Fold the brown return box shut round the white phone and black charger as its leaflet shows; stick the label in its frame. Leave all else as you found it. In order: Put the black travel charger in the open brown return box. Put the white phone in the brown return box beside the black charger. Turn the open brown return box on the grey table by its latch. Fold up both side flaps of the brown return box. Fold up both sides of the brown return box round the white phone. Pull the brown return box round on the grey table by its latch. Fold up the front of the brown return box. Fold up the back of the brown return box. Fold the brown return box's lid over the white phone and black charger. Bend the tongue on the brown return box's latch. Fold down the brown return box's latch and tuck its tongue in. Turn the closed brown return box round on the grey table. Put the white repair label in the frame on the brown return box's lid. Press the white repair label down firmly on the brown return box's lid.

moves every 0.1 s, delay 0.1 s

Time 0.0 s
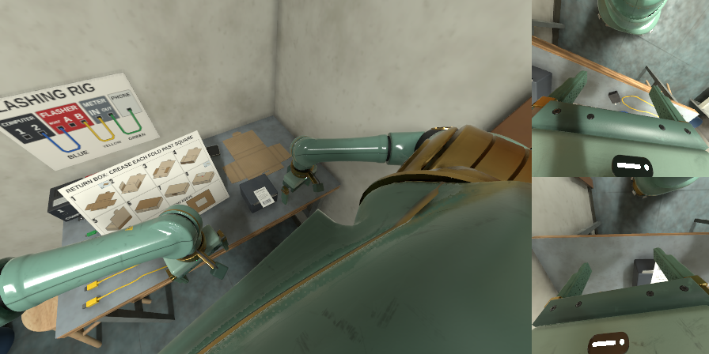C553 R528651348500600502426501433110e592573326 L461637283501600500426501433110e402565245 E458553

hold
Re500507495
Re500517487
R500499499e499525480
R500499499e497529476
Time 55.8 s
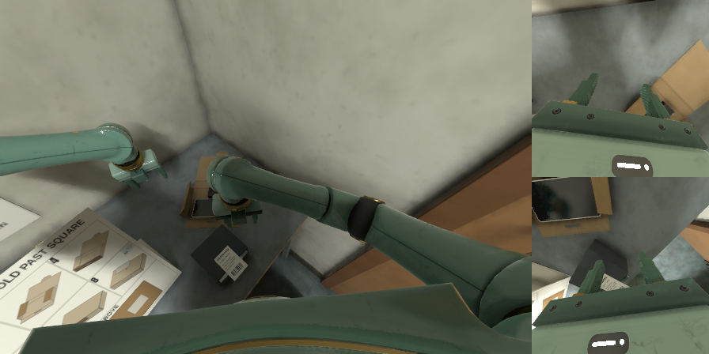C554 R484630306499600498599501516059e551594294 L405633343489598518586501551076e379544275 E495554

B503495432
B503495432
B503495436
B502496447
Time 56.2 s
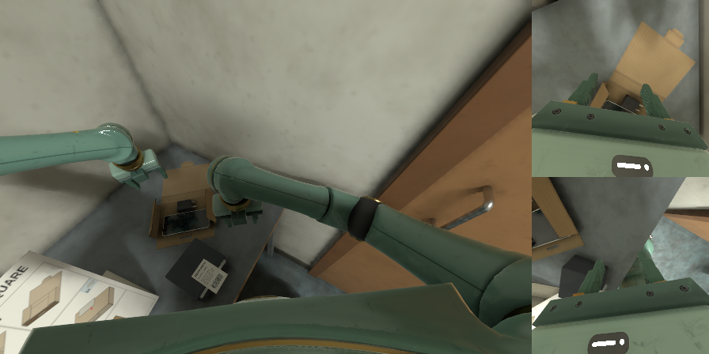C554 R484630306499600498599501516059e550594294 L405633343488598518586501551076e379544275 E495554

B502497459
B501498475
hold
hold
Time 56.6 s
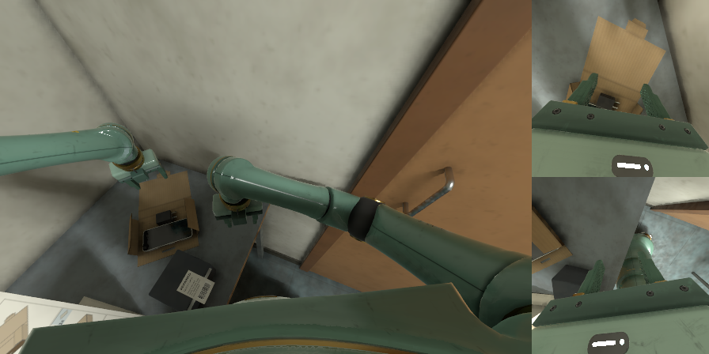C554 R484630306499600498599501516059e552594293 L405633343488598518586501551076e380544277 E495554

hold
hold
hold
hold
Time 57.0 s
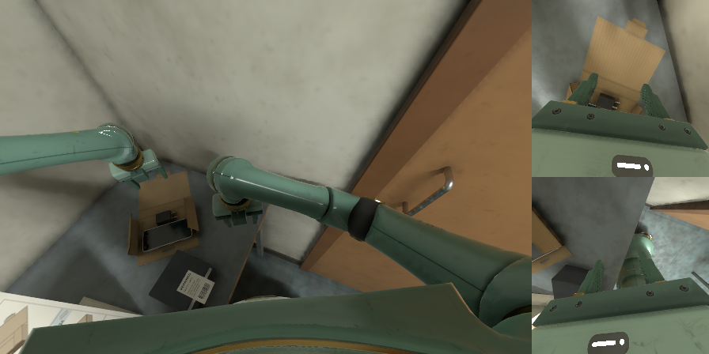C554 R484630306499600498599501516059e553594293 L405633343488598518586501551076e381544278 E495554

Re495508490
Re491515482
Re490515481
hold
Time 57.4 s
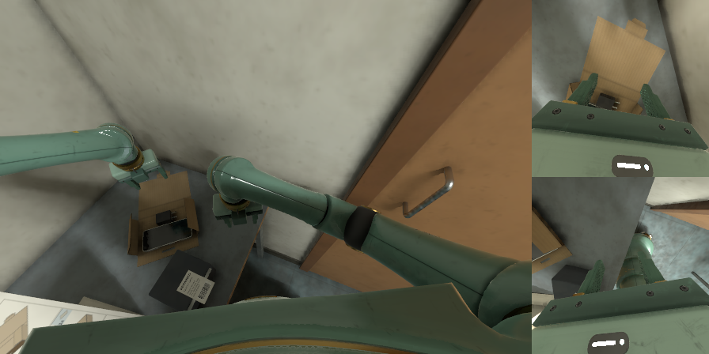C554 R484630306499600498599501516059e551597289 L405633343489598518586501551076e381543278 E495554

hold
hold
R513506493500487500500e516501501 L493504517503502502500
R525512487500474500500e534499505 L486509534507505504500
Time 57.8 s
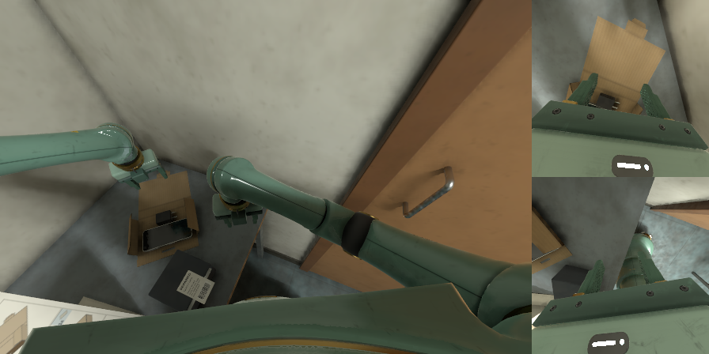C554 R485630306499600498598501518059e549599287 L405633344488598518586501551076e381544278 E495554

R532515486500469500500e541498506 L485512540508506504500
R532516487500469500500e537502497 L486512540508506504500
R529519487500469500500e531509485 L488514536509506504500
R526523488500469500500e526512479 L489517531509506504500
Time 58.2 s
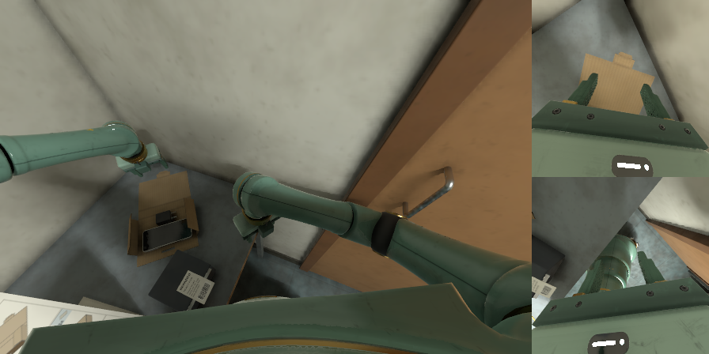C554 R498637300500600499580501560059e565599287 L398638361485594530590501544076e387549283 E495554

R519528491499469499500e519511479 L491525525509506504500
R512530494500471499500 L493529520509506503500
R506519497500482500500 L496519511506504502500
R502506498 L498507503
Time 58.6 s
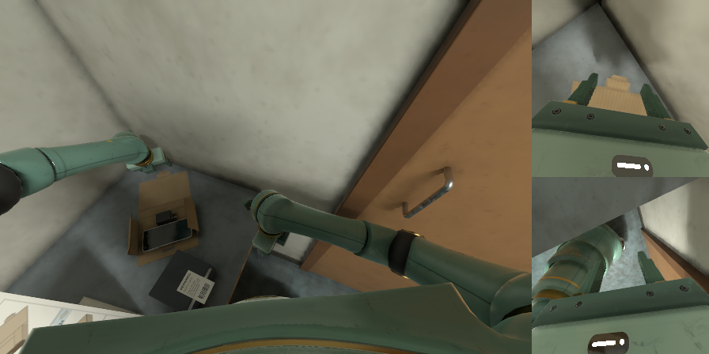C554 R504648298501600499550501586059e573604279 L395648371483590541593500537076e395559288 E495554

hold
hold
hold
hold
L500509499499500500500
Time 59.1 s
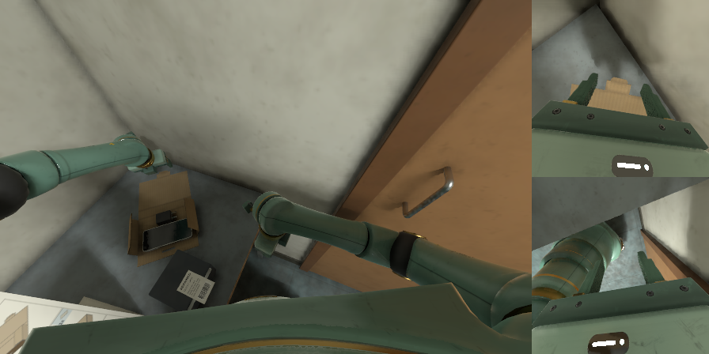C554 R505650297501600499546501589059e574604278 L394650372483589543594501535076e396561288 E495554

L501518499
L501517499499500499500
L500510499
L500505499
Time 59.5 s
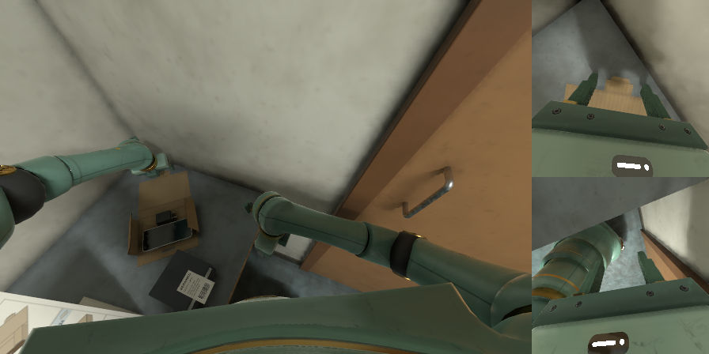C554 R505650297501600498546501589059e574604278 L395655371484589542594501535076e399565288 E495554

L500504499
L500503500
L500502500500500500486
L501502497
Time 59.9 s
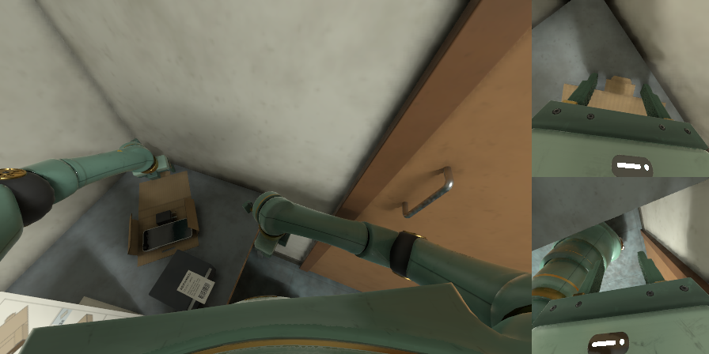C554 R505650297501600499546501589059e574604278 L394657371484590542593500536076e401567289 E495554

L503502494
L503502493
L502502495499500500489
hold
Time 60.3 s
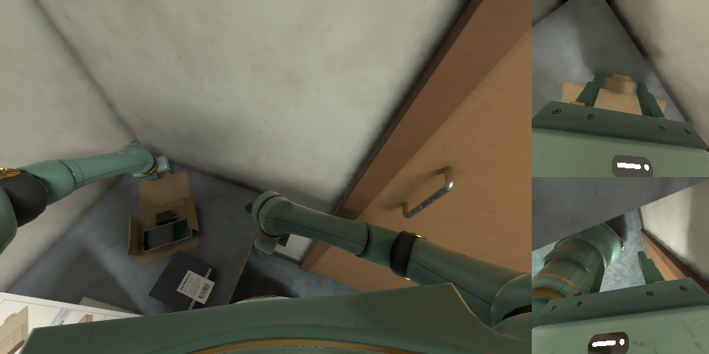C554 R505650297501600498546501589059e574604278 L395657370484589542594500535062e399566288 E495554

hold
hold
hold
L501502498500500500490
L501502498500500500490
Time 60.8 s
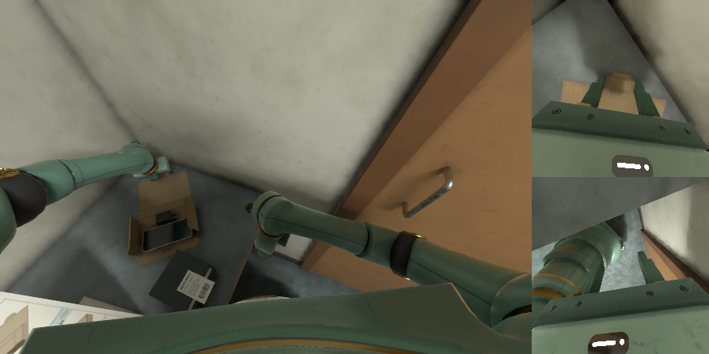C554 R505650297501600499546501589059e574604278 L395657370484589542593500536051e399566288 E495554

L500502498499500500490
hold
L498502499499499500500
L495502500500497500500
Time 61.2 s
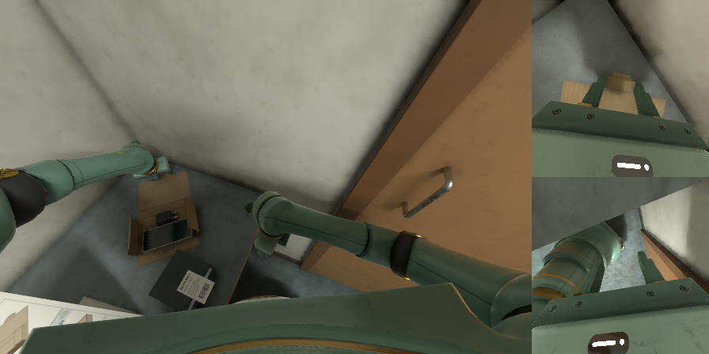C554 R505650297501600499546501589059e574604278 L395657370484589542593501536051e399566288 E495554

L487502501500492500500
L479502503500487500500
L475502502500484500500
L476501500500483500500
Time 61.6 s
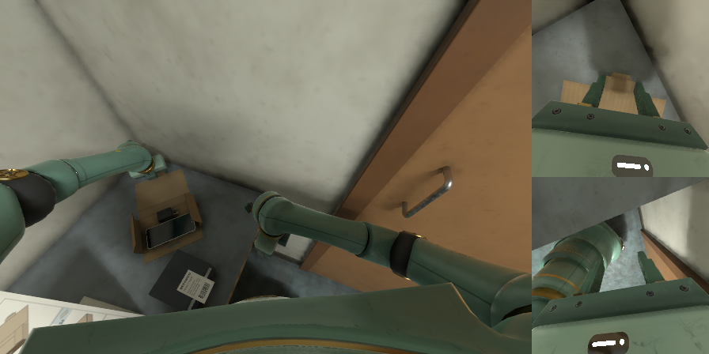C554 R505650297501600499546501589059e574604278 L390657371479589540589500546051e401567289 E495554

L480501497500483500500
L499500500500500500500
hold
hold
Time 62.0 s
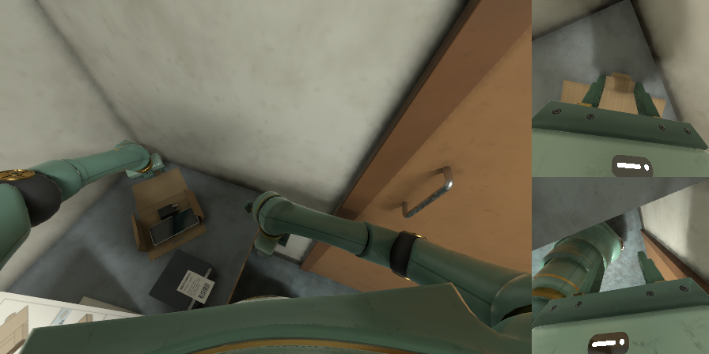C554 R505650297501600499546501589059e574604278 L386657370476590537585500553051e402568289 E495554

hold
hold
L501498500
L500497501500499500500
L493497500500492500500
